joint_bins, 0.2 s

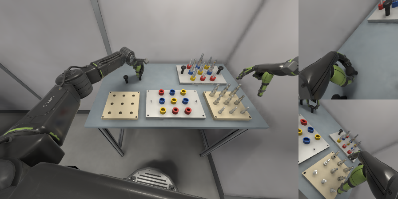R joints 63 60 -41 84 79 -76 -10, 558 -382 192, 0 0 -100, 91 42 0, 96, tips 15 -12 123, 24 105 124, 6 106 125, -10 40 66, -22 39 60. L joints 77 23 -80 47 66 -49 19, 715 195 58, 1 0 -100, -99 15 -1, 30, tips 15 -23 124, 24 -68 125, 6 -68 125, -10 -40 66, -22 -39 59. Torso joints 436. Base. Camera 100 12 550, 62 12 -77, 18 -98 0

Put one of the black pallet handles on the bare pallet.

128 128 128 128 128 128 128 255 128 128 128 128 128 128 128 128 128 128 128 128 128 128 128 128 128 128 128 128 128 128 72 128 131 128 128 130 128 128 125 128 128 128 128 128 128 128 128 128 128 128
